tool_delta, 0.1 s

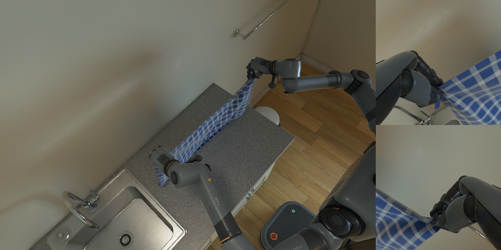R 192 958 812, -24 94 23, -68 -33 66, 0, tips 14 40 123, 24 49 124, 6 51 126, -13 48 121. L -206 958 413, -24 94 24, 67 34 -66, 0, tips 15 -42 123, 24 -50 125, 6 -49 125, -13 -47 121. Camera 2276, -9 86 50, 99 11 0

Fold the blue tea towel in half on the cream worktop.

R500447498507500500500t507534483i498479490m500487493r500500500 L499553497493500501500t506468483i498521489m500512493r499499500
